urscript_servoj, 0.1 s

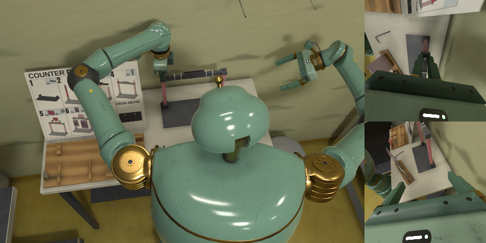R joints 77 50 -70 70 -78 94 70, 543 -237 230, -4 82 -57, 100 5 0, 110. L joints 104 40 -98 91 130 -105 -4, 519 216 229, 0 0 -100, 100 3 0, 14. Torso joints 356. Base. Camera -277 90 1232, 51 3 -86, 6 -100 0
servoj([1.3391, 0.8804, -1.2156, 1.2205, -1.3535, 1.6472, 1.2298]) # right
rq_move(0) # right
servoj([1.8202, 0.6996, -1.7122, 1.5932, 2.2609, -1.8368, -0.0758]) # left
rq_move(223) # left
set_torso([0.356])
set_base([0.000, 0.000, 0.0000])

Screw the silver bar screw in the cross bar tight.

servoj([1.8195, 0.6988, -1.7126, 1.5944, 2.2603, -1.8360, -0.0742]) # left
rq_move(255) # left
set_base([0.000, 0.000, -0.0003])
